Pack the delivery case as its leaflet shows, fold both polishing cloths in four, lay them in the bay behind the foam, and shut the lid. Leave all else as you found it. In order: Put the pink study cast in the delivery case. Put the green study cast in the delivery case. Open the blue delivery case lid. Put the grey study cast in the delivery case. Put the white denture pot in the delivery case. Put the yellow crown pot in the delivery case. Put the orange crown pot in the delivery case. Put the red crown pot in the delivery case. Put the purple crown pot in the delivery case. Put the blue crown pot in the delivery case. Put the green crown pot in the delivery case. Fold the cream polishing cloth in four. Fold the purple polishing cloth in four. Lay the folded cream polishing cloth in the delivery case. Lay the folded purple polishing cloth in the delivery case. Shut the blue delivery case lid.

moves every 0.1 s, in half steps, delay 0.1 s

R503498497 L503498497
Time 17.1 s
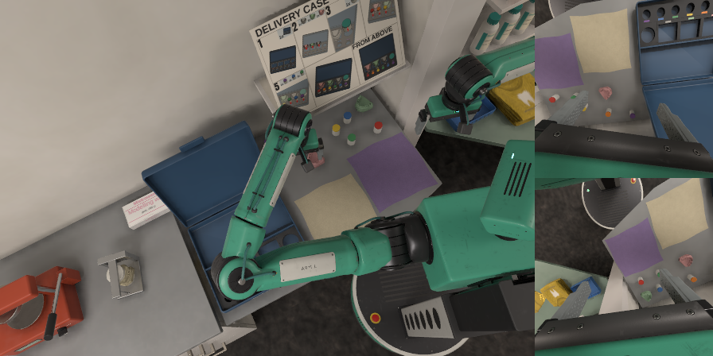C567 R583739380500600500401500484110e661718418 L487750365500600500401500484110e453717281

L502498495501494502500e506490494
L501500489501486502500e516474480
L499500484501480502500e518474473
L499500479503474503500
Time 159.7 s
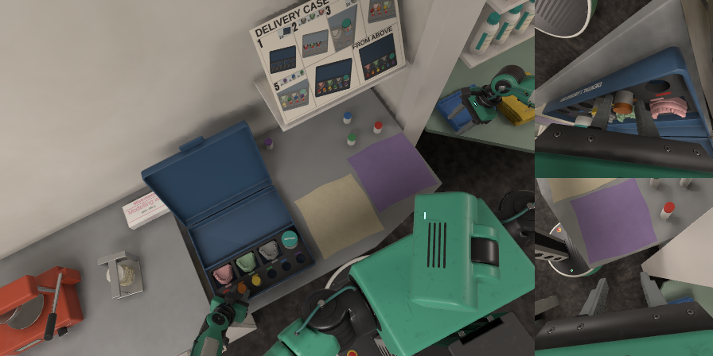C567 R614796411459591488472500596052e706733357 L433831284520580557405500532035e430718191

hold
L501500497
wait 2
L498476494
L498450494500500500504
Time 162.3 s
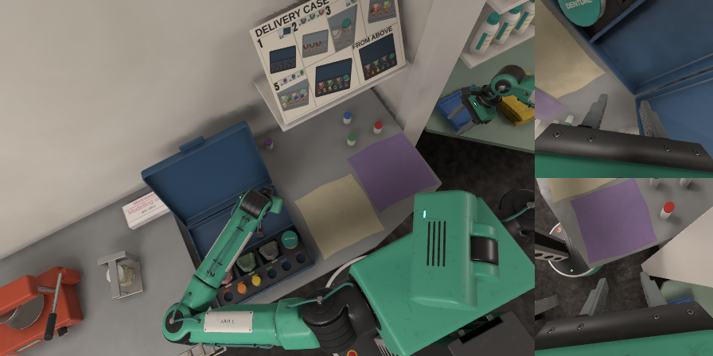C567 R614796411460591488472500596052e706733357 L463809359511592538404500528052e409765255

L559498554498496501500
L564500550502494499503
L570500550504494501500
L576500548504494501495
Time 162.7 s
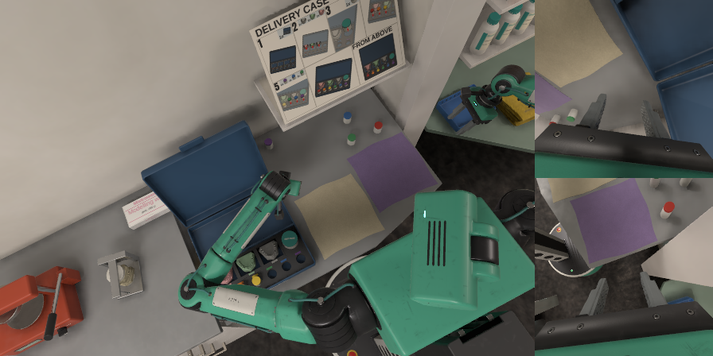C567 R614796411459591488472500596052e706733357 L477809371510592538403500525055e415774276

L583500545504492501500e542526585
L589500543506492498500e548524585
L592500540506494498500
L593500537504494501500
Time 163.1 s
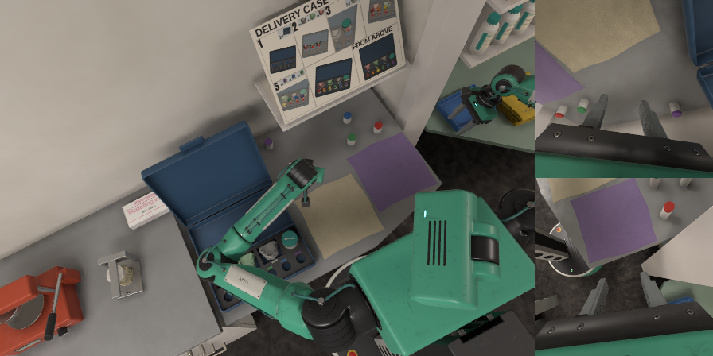C567 R614796411459591488472500596052e706733357 L499810383508591541402500519050e428782300

L596500539504492501500
L598502538506492498500
L598502538506494498500
L595504537504494501500e579510570
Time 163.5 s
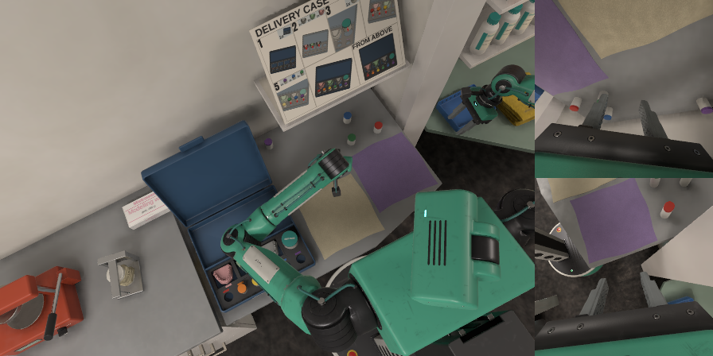C567 R614796411459591488472500596052e706733357 L521810392506589545401499513050e444787317

L593504537504492501500e579506564
L590504539506492498500e580506555
L583504539506494498500
L576506537506494498500
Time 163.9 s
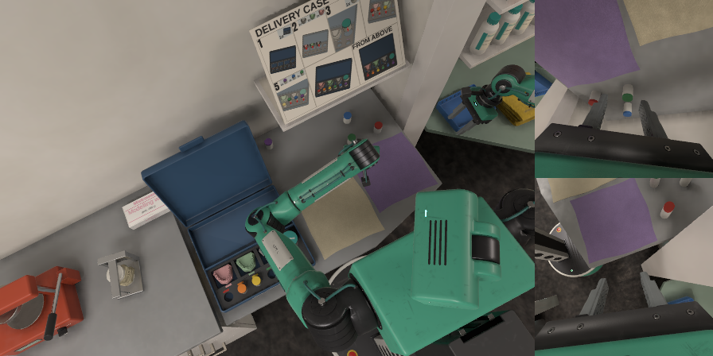C567 R614796411459591488472500596052e706733357 L541812402503588548400499507050e462788329

L570506537506494498500
L562508540504494501500
L552508541504492501500
L542508543506492498500e553490524
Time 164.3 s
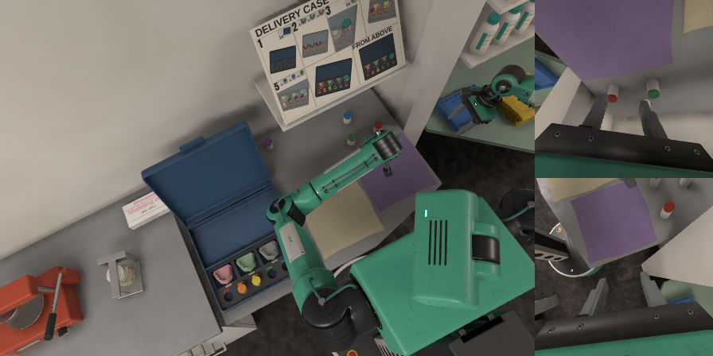C567 R614796411459591488472500596052e706733357 L554814410501587550400499503050e474788335

L530510545506494498500
L516514547504494499500
L507530551497496499500
L501546552491500499500
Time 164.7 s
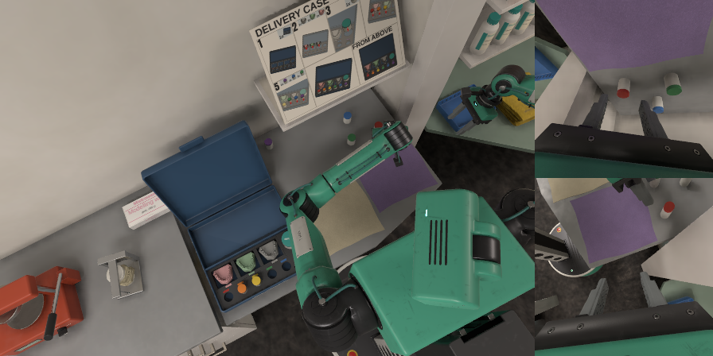C567 R614796411459591488472500596052e706733357 L561819422498586551400500497050e487786340

L497544546491500499500
L494532532496500499500
L494516515
hold
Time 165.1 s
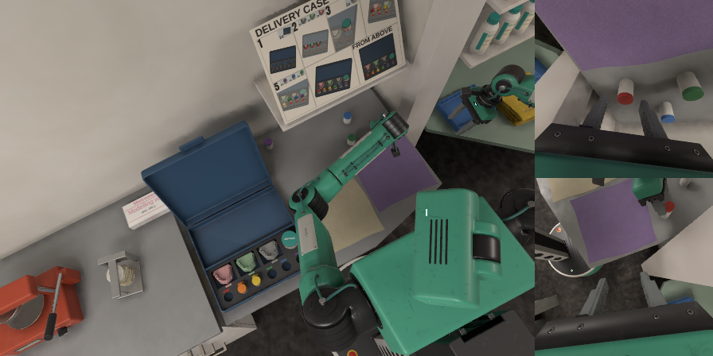C567 R614796411459591488472500596052e706733357 L561826430498588547400500497050e492786341

L497498497
hold
hold
hold
L499506503496500499503
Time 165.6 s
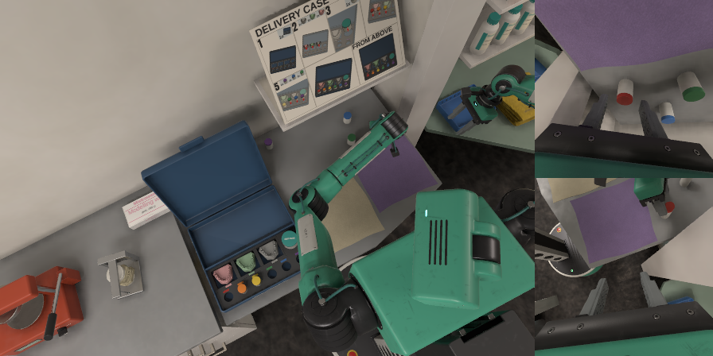C567 R614796411459591488472500596052e706733357 L560826430499588547400500497050e492786341

L498514507493500498495
L498522511491500499500
L496528514487500500500
L498522511489500499500
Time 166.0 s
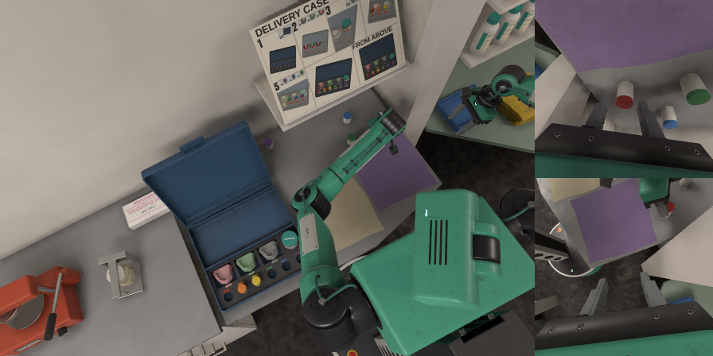C567 R614796411459591488472500596052e706733357 L560830432499590543400500497045e495785342

L498512505494500500500
L498504501
L497498499500500500503
hold
